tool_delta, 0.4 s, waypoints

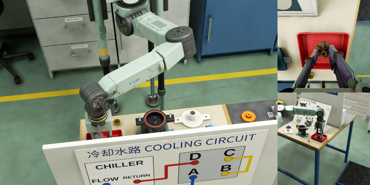R -179 1077 760, 0 100 0, -100 0 -9, 30. Camera 1115, -4 73 68, 100 5 0

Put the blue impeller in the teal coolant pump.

R501495469500500500500
